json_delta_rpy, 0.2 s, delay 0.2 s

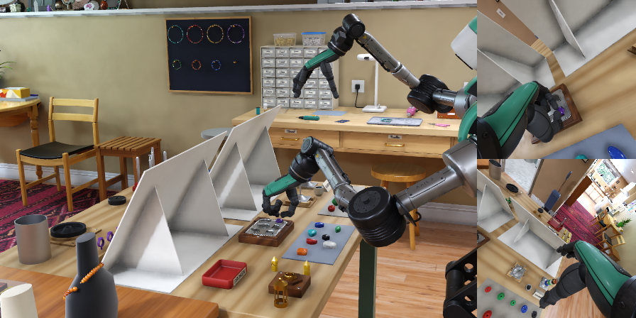R 539 -286 326, 0 0 -100, 100 0 0, 96, tips 15 -12 123, 21 106 124, 4 106 125, -13 107 122, -28 104 102. L 572 5 36, 0 1 -100, -100 1 0, 0, tips 18 -37 107, 19 -54 108, 7 -43 74, -10 -40 66, -21 -39 59. Base. Camera 149 1463 583, 33 -91 -24, -94 -34 -3

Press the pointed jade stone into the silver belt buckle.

{"left": {"position": {"x": -41.1, "y": -9.7, "z": 1.0}, "rotation": {"roll": 0.0, "pitch": 0.0, "yaw": -2.0}, "grip": 0.10, "thumb": {"thumb_x": 0.2, "thumb_y": 0.3, "thumb_z": -0.9}}}
